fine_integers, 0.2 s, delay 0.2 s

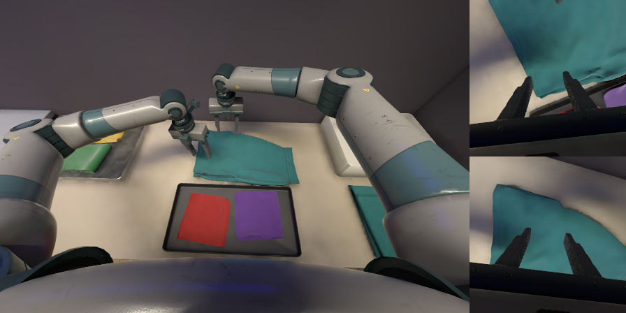R 662 54 107, 8 1 -100, 9 -100 0, 67. L 533 155 94, 3 -15 -99, -21 -97 14, 61. Base. Camera 128 4 672, 56 2 -83, 3 -100 0
66202,5351,10744,-31278,-1420,-1192,6690,53340,15507,9426,29775,-3126,666,6117,0,0,0

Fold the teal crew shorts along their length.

68852,13438,8042,-31973,-57,-254,6694,51669,13813,7762,30664,-382,40,6123,2,7,4
